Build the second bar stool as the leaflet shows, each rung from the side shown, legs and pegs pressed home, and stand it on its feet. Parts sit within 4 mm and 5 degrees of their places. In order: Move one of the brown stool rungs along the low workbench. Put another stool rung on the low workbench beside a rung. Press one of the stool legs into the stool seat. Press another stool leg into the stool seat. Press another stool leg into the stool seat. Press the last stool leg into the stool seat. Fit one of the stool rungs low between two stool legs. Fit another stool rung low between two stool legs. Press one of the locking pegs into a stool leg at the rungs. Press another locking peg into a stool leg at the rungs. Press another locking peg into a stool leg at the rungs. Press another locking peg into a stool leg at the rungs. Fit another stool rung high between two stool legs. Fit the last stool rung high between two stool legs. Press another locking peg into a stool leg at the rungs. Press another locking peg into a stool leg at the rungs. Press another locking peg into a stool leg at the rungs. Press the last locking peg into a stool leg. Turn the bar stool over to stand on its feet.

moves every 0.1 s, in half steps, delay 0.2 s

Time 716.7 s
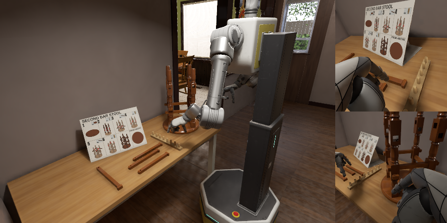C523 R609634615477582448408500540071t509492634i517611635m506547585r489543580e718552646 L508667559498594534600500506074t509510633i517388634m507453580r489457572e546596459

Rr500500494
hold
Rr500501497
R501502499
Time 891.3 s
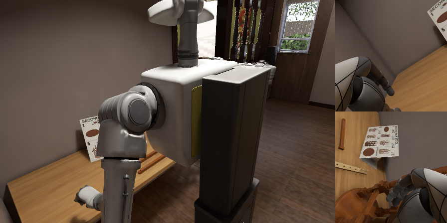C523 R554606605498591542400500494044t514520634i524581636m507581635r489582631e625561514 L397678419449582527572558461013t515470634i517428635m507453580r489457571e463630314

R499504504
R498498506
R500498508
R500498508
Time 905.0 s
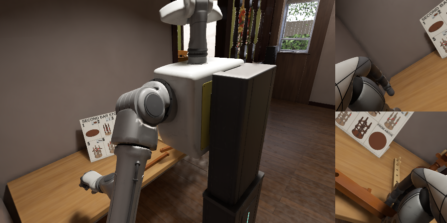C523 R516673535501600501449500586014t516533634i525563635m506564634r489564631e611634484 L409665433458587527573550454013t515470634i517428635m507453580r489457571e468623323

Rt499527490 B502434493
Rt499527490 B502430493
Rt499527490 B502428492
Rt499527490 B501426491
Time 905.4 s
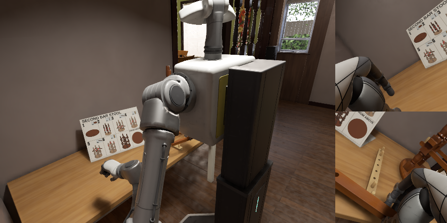C523 R533673552500600500450500587014t516533634i525563635m506564634r489564631e631634502 L425664452458587527573550453013t515470634i517428635m507453580r489457571e485623344

Rt499527490 B501426491
Rt499527490r499497499 B502425492
Rt499527490 B502426492
Rt499527490 B502428492
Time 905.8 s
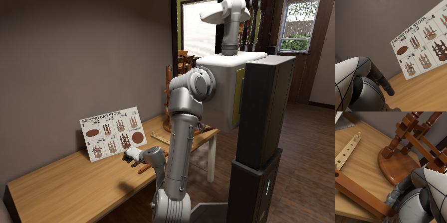C523 R558673574500600500453500588014t516533634i525563635m506564634r489564631e654634522 L447664477459587528571550451013t515470634i517428635m507453580r489457571e504623368

Rt499527490 B501431492
Rt499527490 B501436493
Rt499527490 B501440493
Rt499527490 B502445494
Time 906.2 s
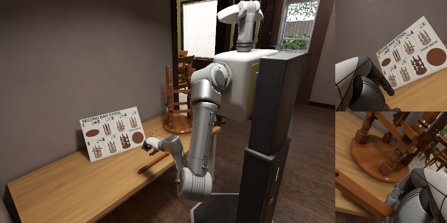C523 R585674598500600500455500589014t516533634i525563635m506564634r488564631e676634540 L472664503459587529570550449013t515470634i517428635m507453580r489457571e523623389

Rt498527490 B502451494
Rt498527490 B501458495
Rt498527490 B500466496
R499496496500500500500t498527490 B500474497
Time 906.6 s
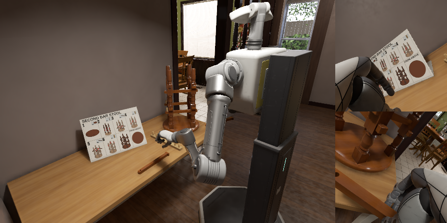C523 R602674612500600500456500590014t516533634i525563635m506564634r488564631e693634553 L487664520460587530569550448013t515470634i517428635m507453580r489457571e537623405

Rt498527490 B501482498
R498498498t498527490 B501490499
Rt498527490 B502493496
Rt498527490 B508487486
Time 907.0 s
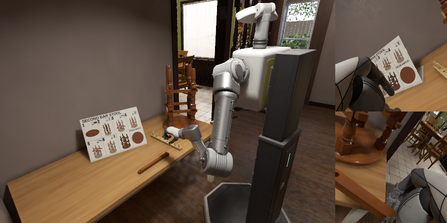C523 R609674617500600500457500590014t516533634i525563635m506564634r488564631e699634558 L494664526460587530569550448013t515470634i517428635m507453580r489457571e542623411

Rt498527490 B517475471
Rt498527490 B524462458
Rt497527490 B529454449
Rt497527490 B531451446
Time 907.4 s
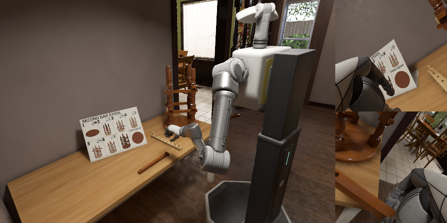C523 R618673625501600501462500593014t516533634i525563635m506564634r488564631e707633563 L497664540462586533566550444013t515470634i517428635m507453580r489457571e540623427

Rt497527490 B529454448
Rt497527490 B523462457
Rt497527490 B516474470
Rt497527490 B508488485
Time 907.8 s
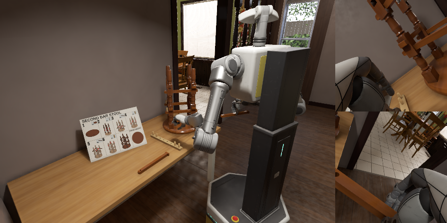C523 R648674648500600499477501597014t516533634i525563635m506564634r488564631e723633570 L515664584467587538556550434013t515470634i517428635m507453580r489457571e538623460

Rt497527490
Rt497527490
Rt497527490
Rt497527490
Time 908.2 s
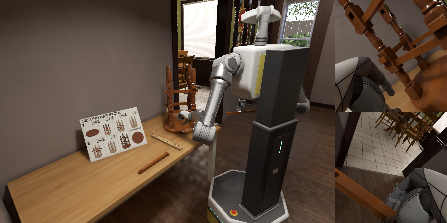C523 R652673650500600500480500598014t516533634i525563635m506564634r488564631e726634571 L518664589468587539554550432013t515470634i517428635m507453580r489457571e538623466

Rt496527490
Rt496527490
Rt496527490
Rt496527490
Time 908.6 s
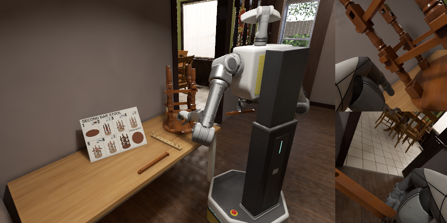C523 R652674651500600500480500598014t516533634i525563635m506564634r488564631e726634571 L518664590469587539554550432013t515470634i517428635m507453580r489457571e538623466

Rt496527490r501497499
Rt496527490
Rt496527490 E506500
Rt496527490 E527501
Rt496527490 E559503
